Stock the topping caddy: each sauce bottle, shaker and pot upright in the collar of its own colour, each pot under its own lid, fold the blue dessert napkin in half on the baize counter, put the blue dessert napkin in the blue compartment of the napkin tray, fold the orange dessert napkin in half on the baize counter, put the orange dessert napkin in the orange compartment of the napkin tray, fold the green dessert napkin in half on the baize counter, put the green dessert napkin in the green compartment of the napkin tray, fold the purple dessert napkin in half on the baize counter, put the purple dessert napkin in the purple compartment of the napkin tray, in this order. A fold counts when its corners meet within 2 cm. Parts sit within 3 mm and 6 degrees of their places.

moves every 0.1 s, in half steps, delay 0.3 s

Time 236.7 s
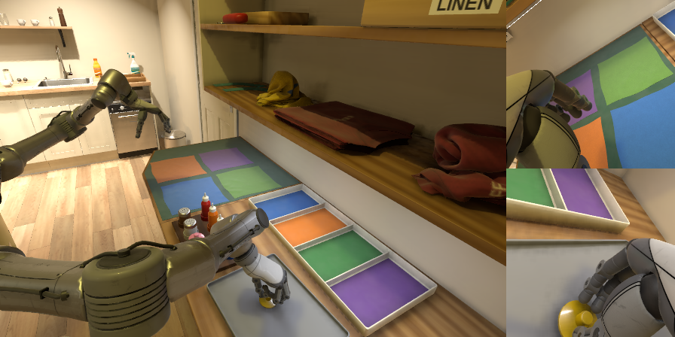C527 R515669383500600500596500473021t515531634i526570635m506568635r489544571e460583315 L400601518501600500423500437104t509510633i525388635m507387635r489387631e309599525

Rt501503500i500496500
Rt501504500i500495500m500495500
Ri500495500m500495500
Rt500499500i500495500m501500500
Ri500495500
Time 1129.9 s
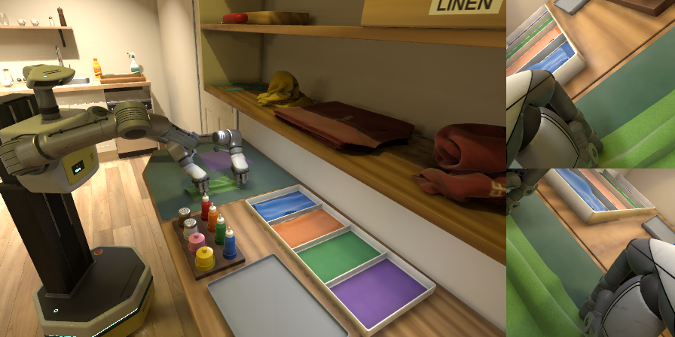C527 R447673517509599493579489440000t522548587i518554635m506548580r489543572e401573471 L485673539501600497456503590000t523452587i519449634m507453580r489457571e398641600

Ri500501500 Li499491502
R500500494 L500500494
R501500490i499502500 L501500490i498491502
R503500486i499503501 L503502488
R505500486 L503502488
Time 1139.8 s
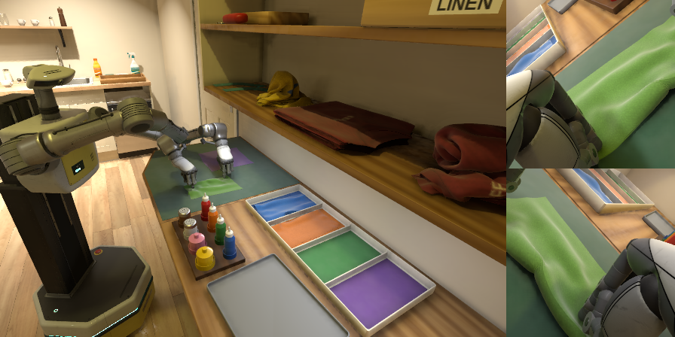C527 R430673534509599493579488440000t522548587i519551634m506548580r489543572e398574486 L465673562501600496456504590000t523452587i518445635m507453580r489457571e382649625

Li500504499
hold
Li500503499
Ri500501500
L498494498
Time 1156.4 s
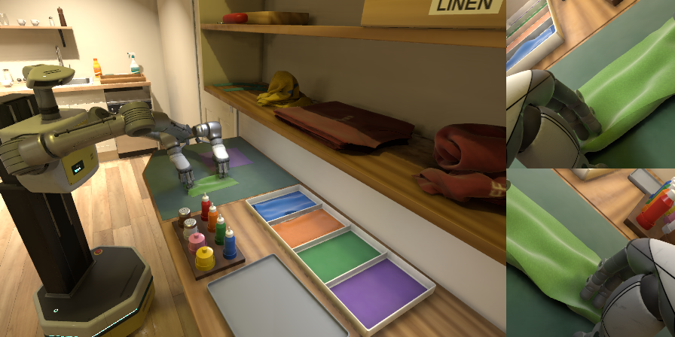C527 R423673539500600501562501421030t515527634i526574636m507574635r489543571e399578487 L460673565500600499448500585030t515474634i525427635m507427635r489457571e378650630

R500502496i500498500m500499500 L502502496t500499500i500501500m500501500
R502502494t501510497i499495498m500496498r500500499 L502504494t501486496i499508498m500507498r500500498
R502502494t500501500i500499500m500499500r501500500 L502504494t503475491i498513496m499512495r500500497
R502502494t500501500 L502504494t502478492m499510496r500500497
R502502494t500509497i499496499m500496499r500500499 L500502496t500491497i499506498m500505498r500500497
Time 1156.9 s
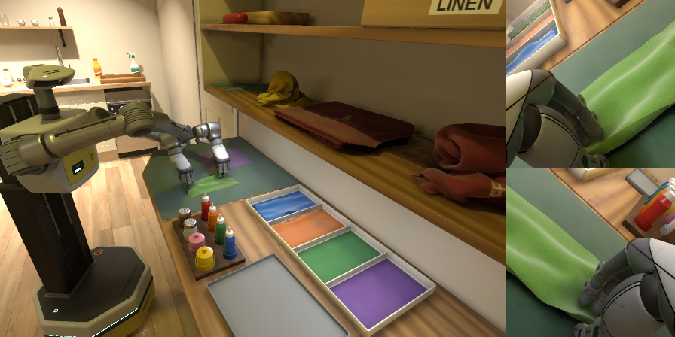C527 R424673538500600500562500421017t516533634i526568635m507567635r489543571e399578486 L460673564500600499447501585016t516466634i525434635m507434635r489457571e379650629

Rt502522492i498490497m500491496r500500497 Lt499497499i500503499m500502499r500500497
Rt502522491i498490497m499491496 L500504498t499501501i500501500m500500501r500500497
Rt500513495i499493498r500500497 Lt499503501r500499497
Rt500509497i500495499m500496499r500500497 L498502498t499504502i500499501m500499501r500499497
Rt499506498i500496499m500498500r500500497 Lt499504501r500499498
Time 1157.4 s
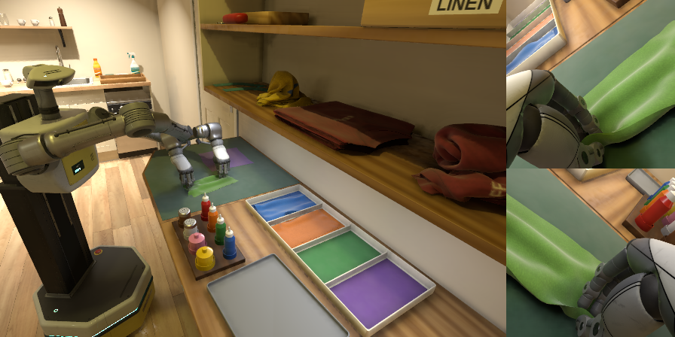C527 R424673537500600500562500421000t518546631i524561633m507561632r489543569e399578485 L461673563500600499447501585000t518454631i525440634m506440633r489457566e379650628

Rt499503500i500498500m500499501r500500497 Lt499503501r500499500
Rt499499501i500499500m500500501r500501497 Lr500500502
Rt499497502i500500501m501501501r500501497 Lt499502501i501498501r500500503
Rr500501499 Lm501498501r500501503
Rt499500500i500499500m500500501r500501501 Lt500499500i500499501m501500501r500501503
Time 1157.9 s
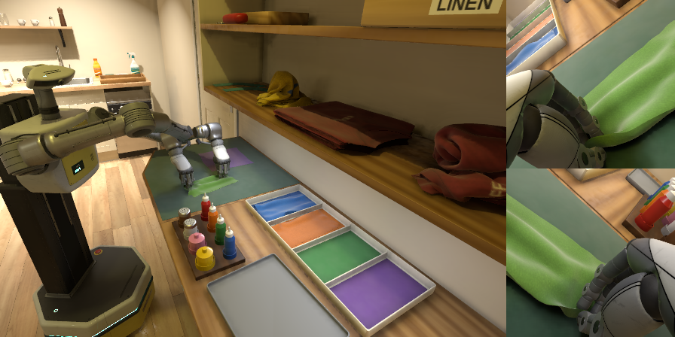C527 R424673537500600500562500421000t518545632i525561634m506560634r489543564e399578485 L461673563500600499447501585003t517460633i525441634m506439634r489455563e379650628

Rt500508497i500496499m500496499 L498504498t500493498i500502499m500503499r500500501
R500502498t501513495i500494498m499494497r500501500 L500502496t501487496i499505499m499506498r500499498
R500500496t501512496m500495498r500501498 Lt501486495i499506498m499506497
Rt501512496 Lt501488496r500499497
R500498496t501512496r500501498 L498500498t501487495m500505498r500499497
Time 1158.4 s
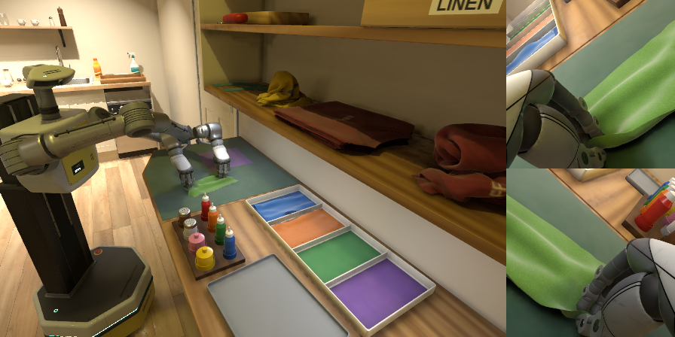C527 R424673537500600500562500421000t518543633i525559634m507559634r489545563e399578485 L461673562500600499447501585000t517457633i525442634m507441634r489456567e379650628

Rt501512496m499495498 Lt501487495
R500498498t501512496 L498498498t501487495r500499497
Rt501512495i498494498 Lt501487495i499506498m500505498
Rt501512495 Lt501487495
Rt501512495m500494497 Lt501487495
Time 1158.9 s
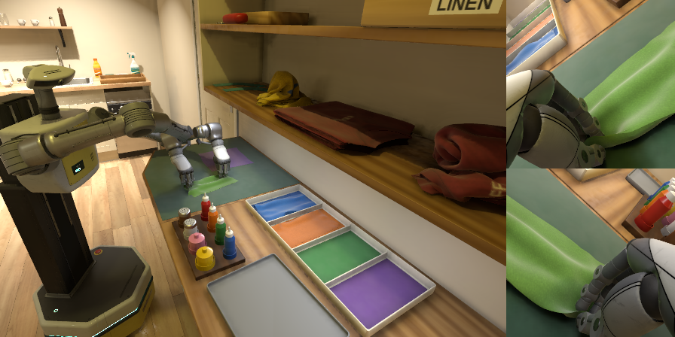C527 R424673537499600500562500421000t518544633i526559634m507559634r489547561e399577485 L461673562500600499447501585000t517457633i525442634m506442634r489454563e380650628

Rt501512496m500495498 Lt501487495r500500499
Rt501512496 Lt501487495
Rt501512496 Lt501487495
Rt501512496i499493498m500494498 Lt501487495
Rt501512495 Lt501487495
R498496498t501512495m500494497 L498496498t501487495
R498490500t501513495i499492497m500494497 L500490498t501487495
R496482502t501513495 L500482498t501487495
R494478504t501513495 L500476500t501487496
R494474504t501513495 L498472500t501487496
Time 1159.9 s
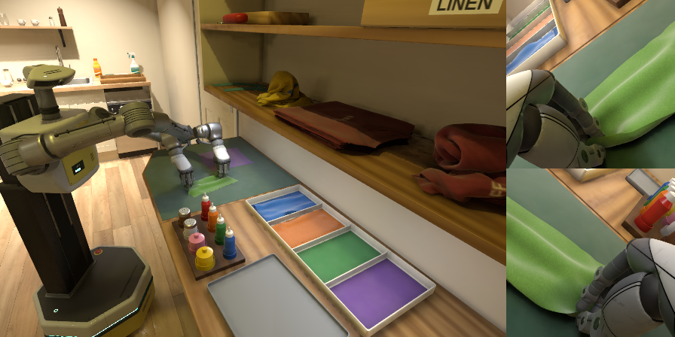C527 R425672537499600500562500421000t518545633i525559635m507558634r489547561e399577485 L461672562500600499447500585000t518456633i525442634m507443634r489454560e380650628

R494472504t501513495 L498470498t501487496m500505498
R494472502t501513495 L500470498t501487495i499507498
R494474502t501513495 L500472498t501487495
R496476502t501513495 L500476500t501487495i498508497m499506497
Rt501513495 Lt501486495i498508497
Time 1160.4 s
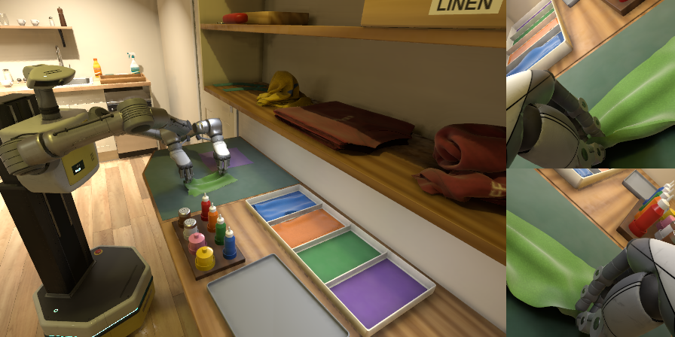C527 R424666538500600500562500421000t518545633i525559635m507558634r489547561e398573485 L461666562500600499447501585000t518456633i525441635m507443634r489454560e381647628

Rt501513495 Lt501486495
R498498498t501513495 Lt501486495
Rt501513495 Lt501486495
Rt501513495 Lt501486495
Rt501513495 Lt501486495
Rt501513495 Lt501486495i498509497
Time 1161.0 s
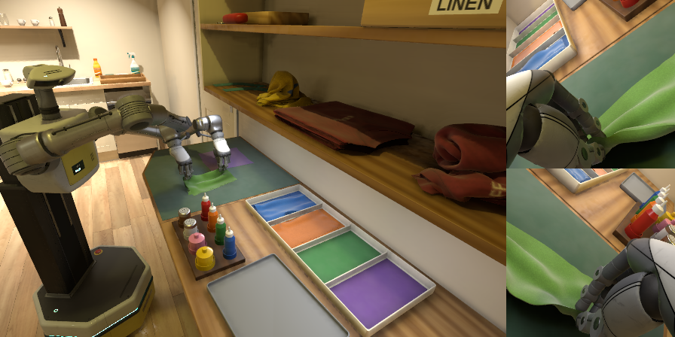C527 R423663539499600500562500421000t518545633i525559635m507558634r489547561e398571484 L462663563500600499447501585000t518455633i526442635m506443634r489454560e382645628

Rt501513495 Lt501486495m500506498
Rt501513495 Lt501486495
Rt501513495 Lt501485494m500507497
Rt501513495 Lt501485494i498509497
Rt501513495 Lt501485494
Rt501513495 Lt501485494
Rt501513495 Lt501485494i498509496
R500496498t501513495 L498494496t501484494m499507497
R500490496498500498500t501513495 L500490494498500498500t501484494
R502482494496500496500t501513495 L501482492t501485494
R501476492494500494500t501513495 L503476492496502496500t501485494
R503472490494500494500t501513495 L507470490494502496500t501484494
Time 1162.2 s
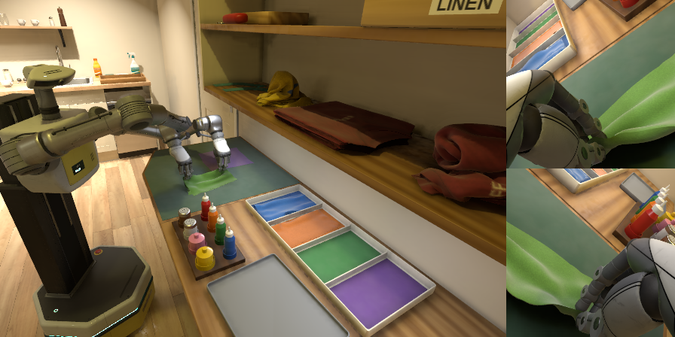C527 R424663539500600500562500421000t518545633i525559635m507558634r489547561e397571485 L462663562500600499447501585000t518456634i526442635m507443635r489454560e382645628

R503470488494500494500t501513495 L509468485492500497500t501484494
R505468486492500495500t501513495 L509466483492500495500t501484494
R505468484492500495500t501513495 L509468483492500495500t501485494
R505468482492500495500t501513495 L509470483492500495500t501485494
R505470480494500494500t501513495 L511470481492500495500t501484494
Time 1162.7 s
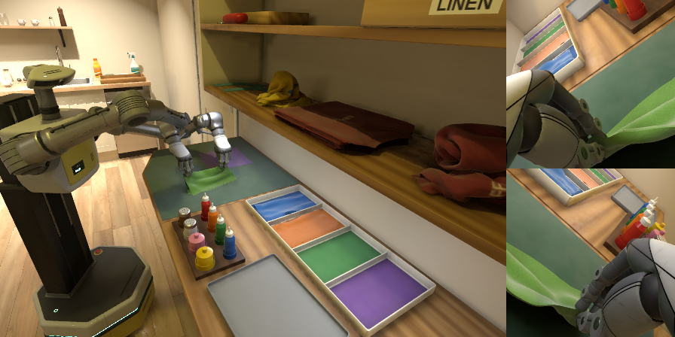C527 R425656536504600494562493422000t518545633i525559635m507558634r489547561e395566485 L464656560503600494448507585000t518456634i526442635m507444635r489454560e384643627

R507472478494500494500t501513495 L511470481492500495500t501484494
R508472475492500493500t501513495 L511472479494500494500t501485494
R508472475492500493500t501513495 L511472477494500494500t501485494
R507474478492500495500t501513495 L510474475492500495500t501485494
R507474478494500494500t501513495 L510474475492500495500t501485494
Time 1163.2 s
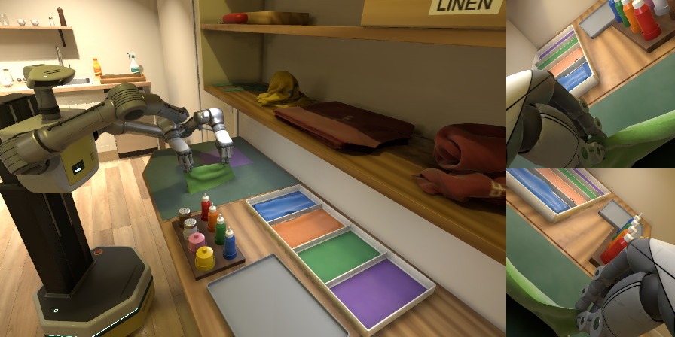C527 R427649531509599488561485422000t518545633i525559635m507558634r489547561e393561484 L467649555507599486449516584000t518456634i526442635m507444635r489454560e387642624

R505478480494500496500t501513495 L509476479494500496500t501485494
R503482484496500496500t501513495 L505480484496500496500t501485494
R503488488496500496500t501513495 L503486488496500496500t501484494
R501492492t501513495 L502490494t501484494
Rt501513495 L500494498t501485494
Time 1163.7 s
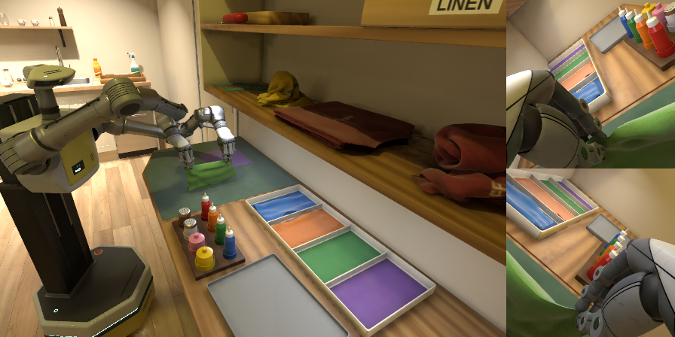C527 R430642526514597482561477424000t518544633i525559635m507558634r489547561e392556482 L471643549511597480450523583000t518456634i526442635m507444635r489454560e389641621

Rt501513495 Lt501485494
Rt501513495 Lt501485494
Rt501513495 Lt501484494
Rt501513495 Lt501484494
Rt501513495 Lt501485494
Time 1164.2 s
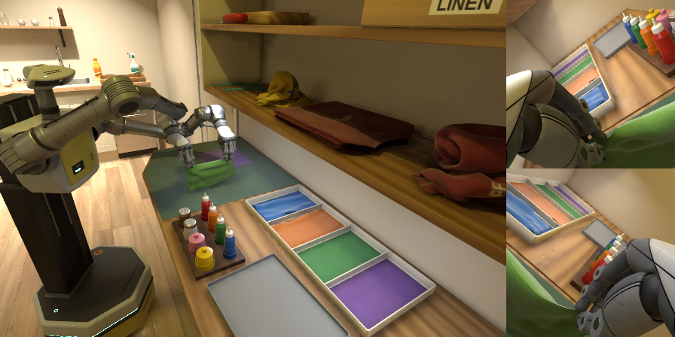C527 R430641525515597480560475424000t518544633i525559635m507558634r489547561e391556482 L471642548512597479450525583000t518456634i526442635m507444635r489454560e390641620

Rt501513495 Lt501485494
Rt501513495 Lt501485494
Rt501513495 Lt501484494
Rt501513495 Lt501484494
Rt501513495 Lt501485494
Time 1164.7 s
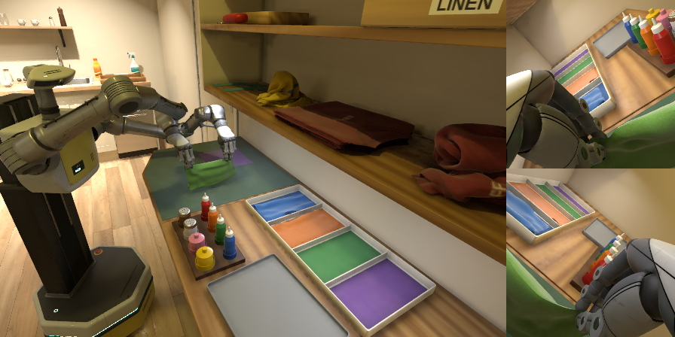C527 R430641525515597480560475424000t518544633i525559635m507558634r489547561e391556482 L471642548512597479450525583000t518456634i526442635m507444635r489454560e390641620

Rt501513495 Lt501485494
Rt501513495 Lt501485494
Rt501513495 Lt501484494
Rt501513495 Lt501484494
Rt501513495 Lt501485494
R500496496t501513495 L498498496t501485494
R501496490t501513495 L501496490498500500500t501485494
R505496482498500498500t501513495 L507496482496500498500t501484494
R508496473496500496500t501513495 L510494475496500496500t501484494
R512494469494500494500t501513495 L514494471494500496500t501485494
R514492467494500494500t501513495 L516492469494498494500t501485494
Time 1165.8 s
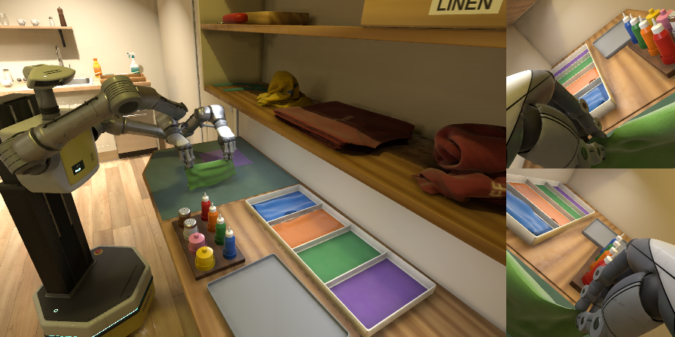C527 R431641524515597480560475424000t518544633i525559635m507558634r489547561e391556481 L472641547512597478450525583000t518456634i526442635m507444635r489454560e390641619

R516492465494500494500t501513495 L518492467494498494500t501485494
R516494463492500495500t501513495 L518490463492500495500t501485494
R516494463492500495500t501513495 L520492465492500495500t501485494
R516494463494500494500t501513495 L518492467492500495500t501485494
R514494465494500494500t501513495 L516494469494500494500t501485494
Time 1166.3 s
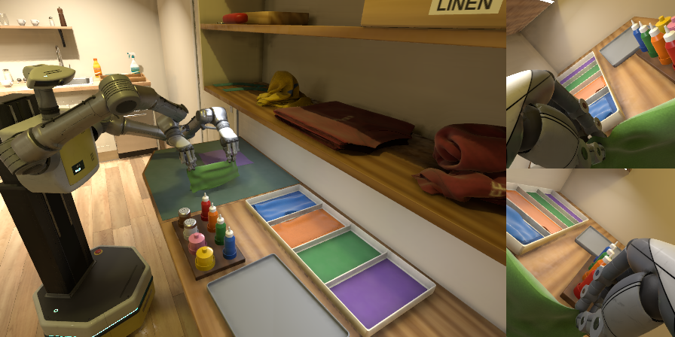C527 R435640515520595475559468426000t518544633i525559635m507558634r489547561e391554477 L477640540516595473450532581000t518456634i526442635m507444635r489454560e393642613

R512494469494500494500t501513495 L512494471494498494500t501485494
R508494475494500494500t501513495 L510494475494498496500t501485494
R505496482t501513495 L507494482496500496500t501485494
R503496488498500498500t501513495 L503494486t501485494
Rt501513495 Lt501485494
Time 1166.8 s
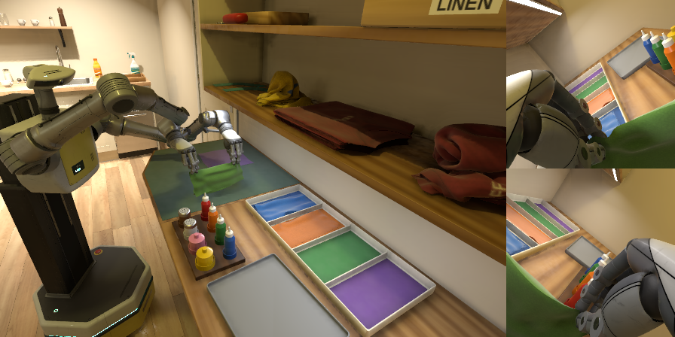C527 R440638507524592469557461428000t518544633i525559635m507558634r489547561e391553474 L482639532520592466451539578000t518456634i526442635m507444635r489454560e395643607

Rt501513495 Lt501485494
Rt501513495 L498498500t501485494
Rt501513495 Lt501485495
Rt501513495 Lt501485495
Rt501513495 Lt501484494
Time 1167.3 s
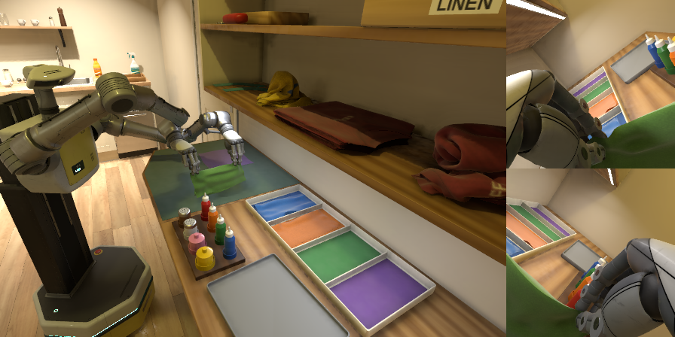C527 R441638505525591468557459429000t518544633i525559635m507558634r489547561e391552474 L483638529521591465452540578000t518456634i526442635m507444635r489454560e396643606

Rt501513495 Lt501485494
Rt501513495 Lt501485494
R498502500t501513495 L498502498t501485494
R498508500502500500500t501513495 L496508500t501485494
R496514504502500502500t501513495 L494516502502500502500t501485494
R494518506504500502500t501513495 L492518506t501485494
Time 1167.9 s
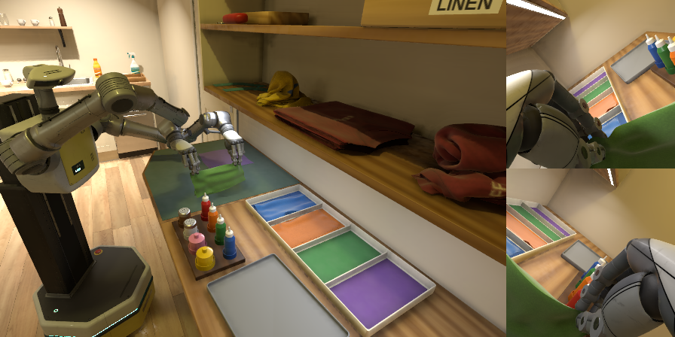C527 R441638505525591468557459429000t518544633i525559635m507558634r489547561e391553474 L483638530521591465452541578000t518455634i526442635m507443635r489454560e396643606

R493520510504500502500t501513495 L493520510504500502500t501485494
R491520515506500504500t501513495 L491520513506500504500t501485494
R489518517506500506500t501513495 L489520515506500504500t501485494
R489518515506500506500t501513495 L487518517506500504500t501485494
R489516517506500506500t501513495 L487516519508500505500t501485494
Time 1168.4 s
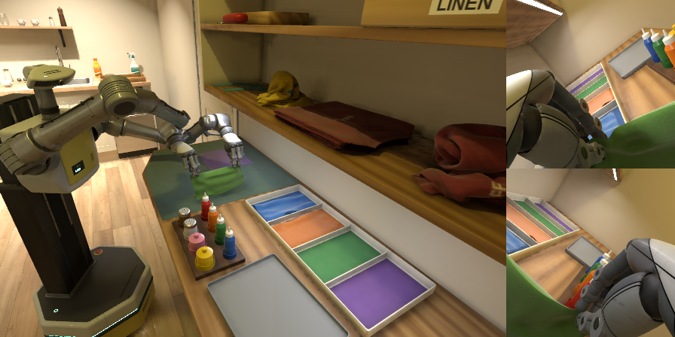C527 R440643507524592470557462428000t518544633i525559635m507558634r489547561e393556475 L482643532519592467452538579000t518456634i526442635m507444635r489454560e394645608

R487514519508500503500t501513495 L487514519508500505500t501484494
R485514521508500503500t501513495 L485514521506500504500t501484494
R485514521506500504500t501513495 L483516521506500504500t501484494
R485514523504500504500t501513495 L483514521506500504500t501485494
R485512523506500504500t501513495 L485510523506500504500t501484494
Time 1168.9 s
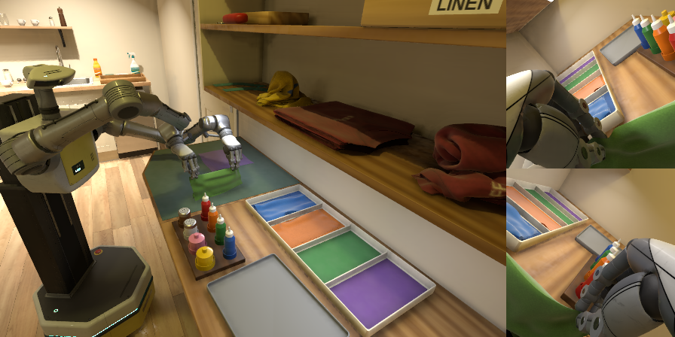C527 R437648513519595476559469425000t518544633i525559635m507558634r489547561e394559476 L479648537516595473450531581000t518456634i526442635m507444635r489454560e392645612

R485512523506500506500t501513495 L485508523506500504500t501484494
R485512523506500506500t501513495 L485508523506500504500t501484494
R485512523506498504500t501513495 L485512521506500504500t501484494
R486512525506498504500t501513495 L485512521506500504500t501484494
R485512523504500504500t501513495 L485512521506500504500t501484494
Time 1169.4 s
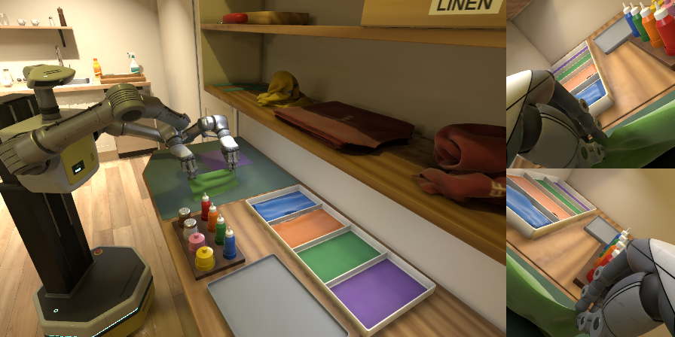C527 R434652519515597480560475424000t518545633i525559635m507558634r489547561e395562479 L475652543513597478449525582000t518456634i526442635m507444635r489454560e389646617

R485512523504500504500t501513495 L485512521506500504500t501484494
R485514523506500504500t501513495 L485512523504500504500t501484494
R485514521506500504500t501513495 L483514523504500504500t501484494
R485514521506500504500t501513495 L485514523506500504500t501485494
R485514521504500504500t501513495 L485514523506500504500t501485494
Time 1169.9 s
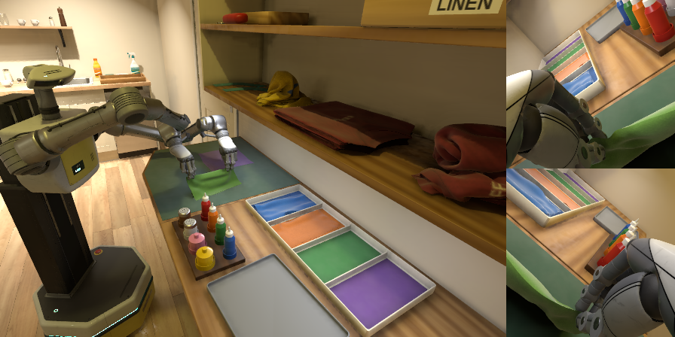C527 R430655526512598485561481423000t518545633i525559635m507558634r489547561e396566483 L472656550510598483448520583000t518456634i526442635m507444635r489454560e387646621

R485514519504500504500t501513495 L487512519504500504500t501484494
R487510517504500502500t501513495 L489512515504500502500t501484494
R491508513504500502500t501513495 L491508511504500502500t501484494
R495506508t501513495 L493504508t501485494
R496502502t501513495 L494502504t501485494
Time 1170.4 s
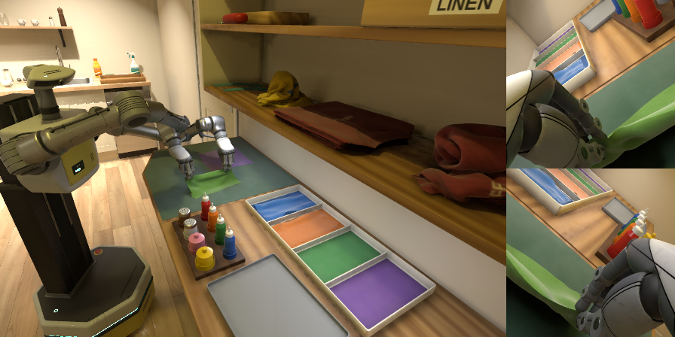C527 R427660532508599489562486423000t518545633i525559635m507558634r489547561e396569486 L468660556507599487448515584000t518456634i526442635m507444635r489454560e384647625

Rt501513495 Lt501484494
Rt501513495 Lt501484494
R498498498t501513495 L498496498t501484494
Rt501513495 Lt501485494
Rt501513495 Lt501485494
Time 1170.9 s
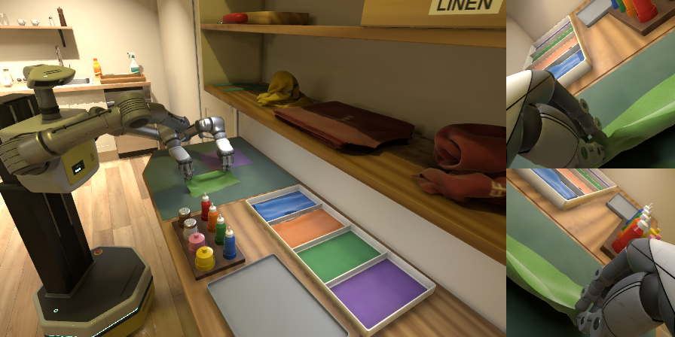C527 R426661534508599490562487422000t518545633i525559635m507558634r489547561e396570486 L467661558506599488447513584000t518456634i526442635m507444635r489454560e383647626

R496500500t501513495 L498500500t501484494
R496504502502500500500t501513495 L496502500502500500500t501484494
R494508506502500502500t501513495 L496506502504500502500t501484494
R493510508502500502500t501513495 L496508504t501485494
R491512509504500502500t501513495 L496510506504502502500t501485494
R491514511504500504500t501513495e501510510 L494512506504502502500t501484494
R491516511504500504500t501513495e501512510 L494512504504500502500t501484494
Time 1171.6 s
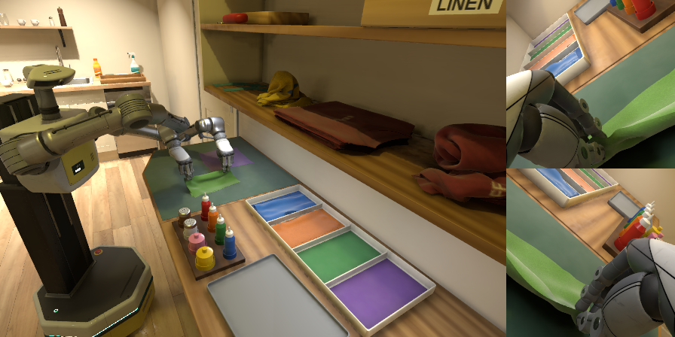C527 R425663535507599491562489422000t518545633i525559635m507558634r489547561e397571487 L467663559505599490447511584000t518456634i526442635m507444635r489454560e383647626

R491514511504500502500t501513495 L492514506504500502500t501484494
R491514509504500502500t501513495 L492514506504500502500t501484494
R491514509t501513495 L492514505504500502500t501484494
R491514509502500502500t501513495 L494512502t501484494
R493512508t501513495 L496512504t501484494
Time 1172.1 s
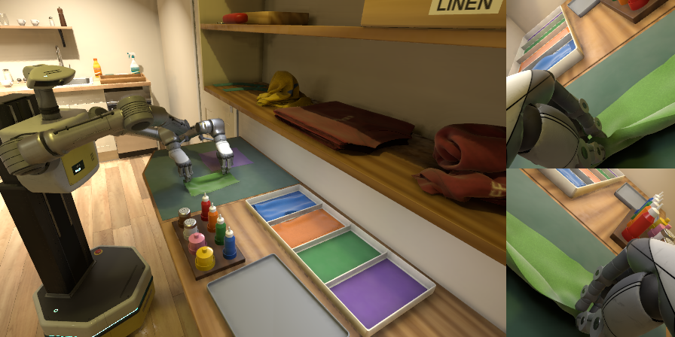C527 R423667539504600494562493422000t518545633i525559635m507558634r489547561e397574489 L466667561503600493448507585000t518456634i526442635m507444635r489454560e382648627

R494510506t501513495 L496510504502500500500t501484494
R496506502502500500500t501513495 L496506502t501484494
R498502500t501513495 Lt501485494
Rt501513495 L498500498t501485494
Rt501513495 Lt501485494
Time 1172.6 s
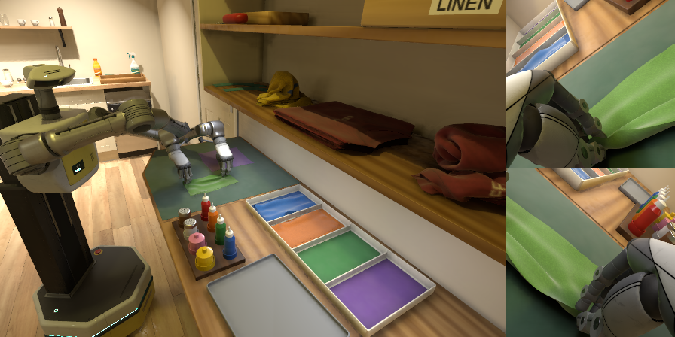C527 R422670541503600495562494422000t518545633i525559635m507558634r489547561e397576491 L465670563503600495448506585000t518455634i526442635m507444635r489454560e381649627

Rt501513495 Lt501485494
Rt501513495m499494497 Lt501485494
Rt500508496i499497498m499498498r500499501 L496498500t501490496i498505498m499503498r500500502
R496498500t498495500i500507500m500508500r500498505 L496498504t499504499i499494500m500492500r500501506
R496498504t497482501i500516501m500517501r500498508 L495498508t497517500i500482500m500482500r500503508
R494498506t496478502i500518501m500519502r500500507 L493498510t496521501i500482500m500481501r500501506
R494498506t497484501r500499506 L493498510i500485500m500486501r500501506
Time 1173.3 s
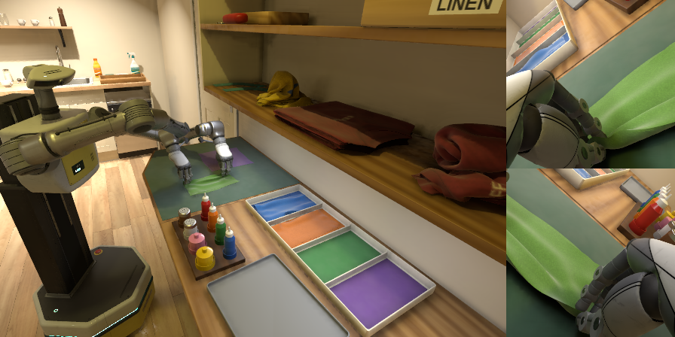C527 R422670541503600496562495422000t518545632i525560634m506559634r489545562e397577491 L465670563503600495448506585000t518455633i526441635m506442634r489454562e380649628

R492498506i500505500m500505500 L491498509i500494500
R492498506 L491498509i500498500
R492496506 L493498510
R494496504 L493496512
R494496504 L491496513
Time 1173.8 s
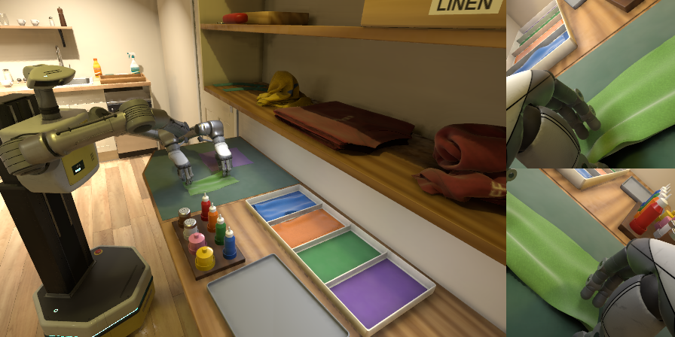C527 R421670543503600496562495422037t514524634i525578635m507578635r489544571e396577493 L463670566503600495448506585038t514476634i526422635m507422636r489456571e378649630

R494494502 L489498513
R496492502 L489498513
R496490502 L489498513
R496490502 L491498513
R496488500 L491494513
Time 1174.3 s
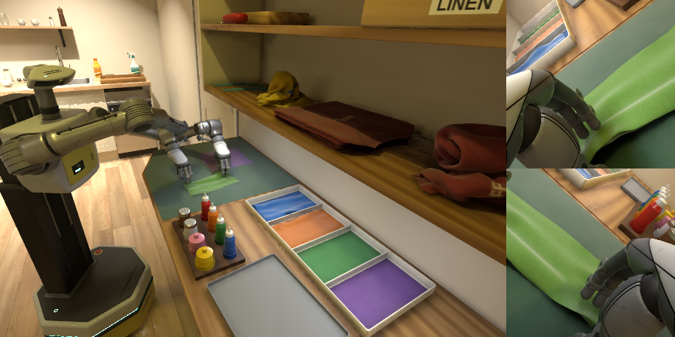C527 R420669545503600496562495422038t514523634i525578635m507578635r489544571e396577494 L461670570503600495448506585038t514477634i526422635m507422636r489456571e376649633

R496486500 L491490511
R496488500
L496496500
hold
hold
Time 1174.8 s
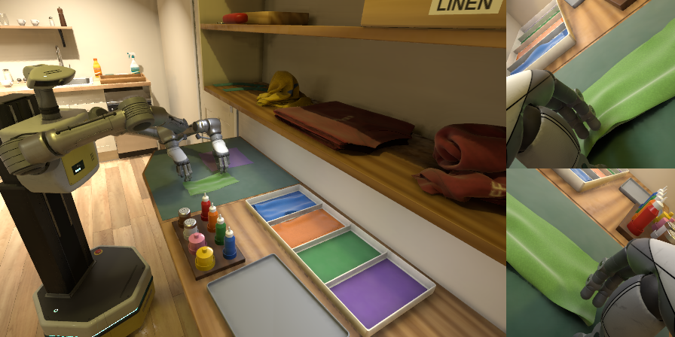C527 R419667546503600496562495422038t514523634i525578635m507578635r489544571e395575494 L459669573503600495448506585038t514477634i526422635m507422636r489456571e374649635

R500494496 L500490500500500502500
R500486496500500502500 L502482502
R499480492 L508474501502500502500
R497478488502500502500 L512470499504500502500
R497476484504500504500 L516466497504500502500
R501474482 L516464495504500502500
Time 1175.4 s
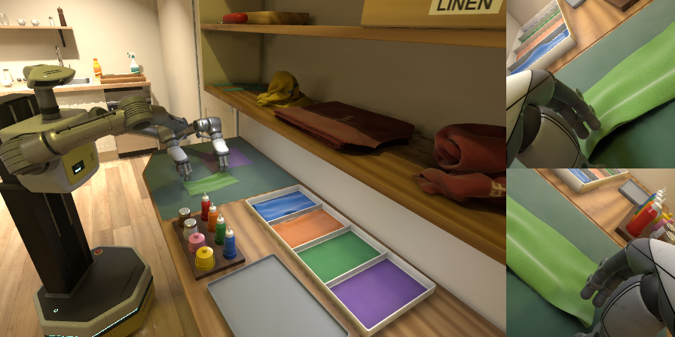C527 R419665545503600496562495422038t514523634i525578635m507578635r489544571e395574493 L460667573502600495448505585038t514477634i526422635m507422636r489456571e376647635

R501476482502500502500 L516468493
R499478486502500502500 L516474493502500502500
R499484490 L512480495
R499488492502500502500 L508484497502500500500
R498494494
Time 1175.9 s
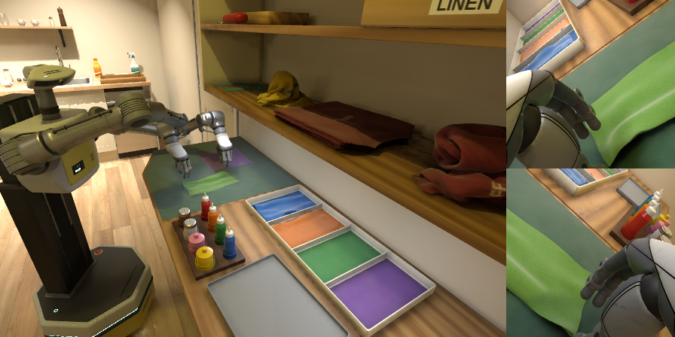C527 R420659542501600498562498422038t514523634i525578635m507578635r489544571e396569487 L464660573500600498448502585038t514477634i526422635m507422636r489456571e382641632

L500496498
hold
hold
R498502500t500501500i500499500m500499500 L494502498t500499500i500501500m500501500
R500506502t500504500i500498500m500498500r500500499 L490506497502500500500
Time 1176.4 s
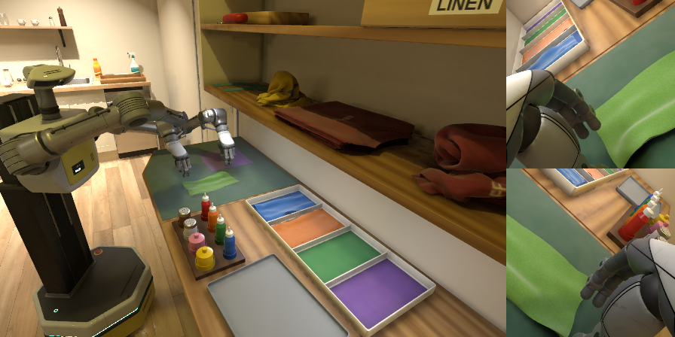C527 R420658541499600499562500422038t514523634i525578635m507578635r489544571e396568485 L466657573499600499448501585038t514477634i526422635m507422636r489456571e383639631

R500512504t500501500i500499500m500499500r499500500 L486512497t500499500
R498518504502500500500r500500501 L484516497i500501500
R498522504r500500501 L482520495502500500500
R498522504 L482520495
R498522506502500502500 L484522495502500502500
